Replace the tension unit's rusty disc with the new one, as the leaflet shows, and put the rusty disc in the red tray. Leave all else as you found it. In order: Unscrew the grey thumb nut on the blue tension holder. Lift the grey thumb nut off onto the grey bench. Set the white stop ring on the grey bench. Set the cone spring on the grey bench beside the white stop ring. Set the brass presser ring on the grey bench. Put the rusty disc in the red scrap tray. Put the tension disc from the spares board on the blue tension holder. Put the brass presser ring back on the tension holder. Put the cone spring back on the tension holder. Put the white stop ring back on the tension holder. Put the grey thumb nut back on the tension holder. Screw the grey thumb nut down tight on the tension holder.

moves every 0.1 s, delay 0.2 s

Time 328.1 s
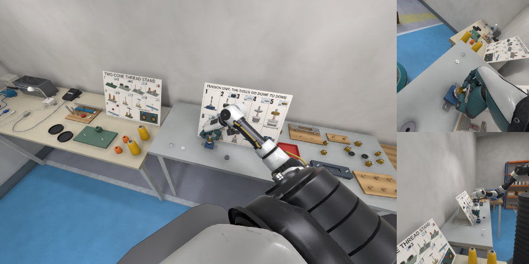C550 R512660373500600497402501519008t517530607i518561608m506545564r490542557l479541553e570615300 E468550

hold
hold
R500499499
R500500499t499502499i501496498
Rt499501499i500499499
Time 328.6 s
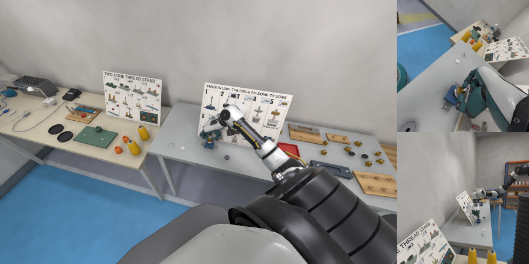C550 R512660373500600497402501519008t517530607i518561608m506545564r490542557l479541553e569615300 E468550

Rt500499500i500501500
R499499500t500496501i499503500
Rt500494501i499505500
Rt500492500i499510500m500499504r500498503l500499502
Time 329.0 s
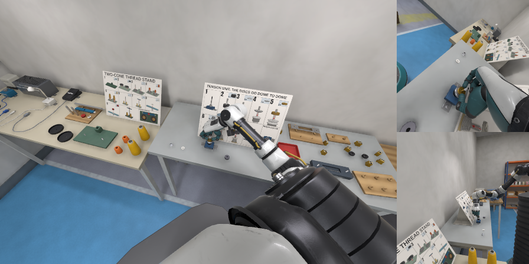C550 R513661373500600497402501519008t517530607i518562608m506545564r490542557l479541553e570615300 E468550

Ri499508499m500500506r500497504
Rm500500506r500499507l500499505
Rm500500505r500500505
Rm500499504l500499504
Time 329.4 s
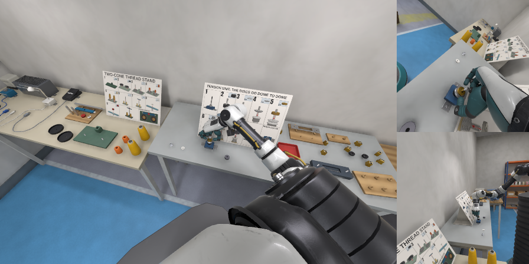C550 R513661373500600497402501519021t517522607i517572608m506544569r490540561l478540554e569615300 E468550

Rr500500502l500500502
hold
Rm500500501l501500501
hold
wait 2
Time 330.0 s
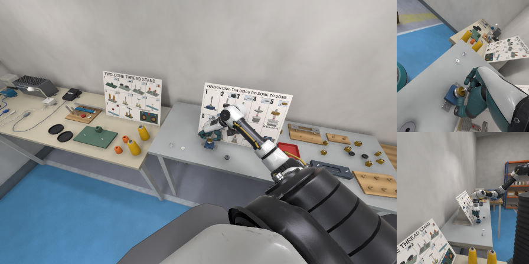C550 R512661373500600497402501519022t517521607i517572607m506543574r490540566l479539560e569615300 E468550

hold
R499497499
R499495499
R499493499
R500491499
R500485499
R499478499t500499499i500501500
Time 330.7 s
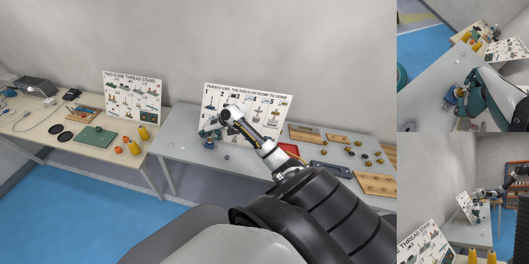C550 R512659373500600497402501519022t517521607i517572607m506543574r490540566l479539560e570615300 E468550

R499475499
R498476499t499498500i500502500
R494483500
R487490500t499498500i499502500
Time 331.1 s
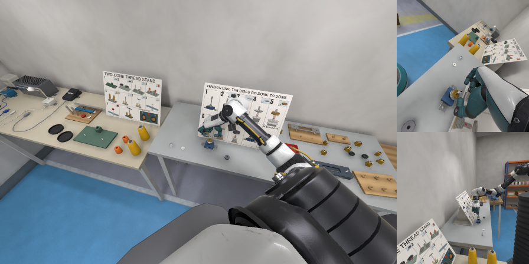C550 R513651373500600497402501519023t517520606i517573607m506543574r490540566l479539560e573612302 E468550

R480495500500499500500t500499500i500501500
R475495500501498500500t500498500i500502500
R472496500t500499500i500501500
R472496500502499500500t500499500i500502500
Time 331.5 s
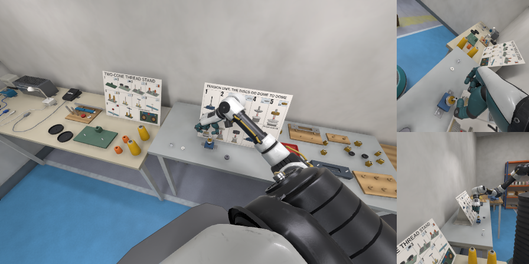C550 R507648373500600497402501518026t516519606i516575607m506543574r490540566l479539560e570613303 E468550

R474497500502499500500t500499500i500501500
R478498499
R486499499500499499500
hold
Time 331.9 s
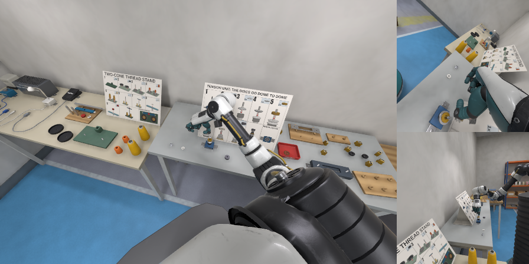C550 R497647374500600499401500517028t516517606i516577607m506543574r490540566l479539560e557619304 E468550

R499498499
hold
hold
Rt500499501i500501502
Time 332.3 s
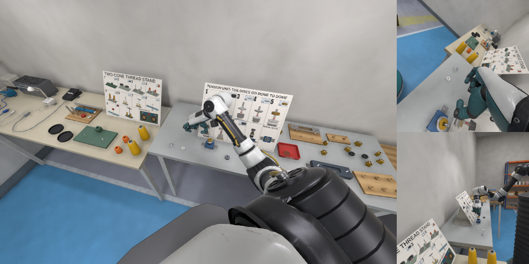C550 R495647374501600499401501516028t516517607i516577607m506543574r490540566l479539560e551621304 E468550

Rt501495508i500507510m499501511
Rt502487515i502518516m499513533
Rt499477515i505522514m499544547
Rt499477508i507519506m501558537
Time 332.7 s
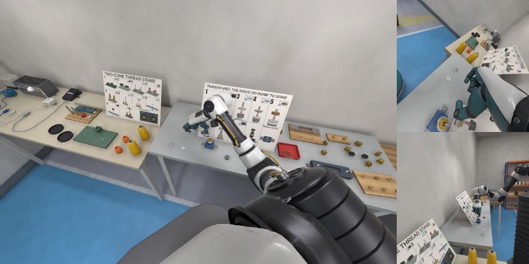C550 R495647374501600499401501516034t517514612i516582615m505543581r490540566l479539560e551621304 E468550

Rt498486502i504507501
Rt499493499i503504499m501525502
hold
hold
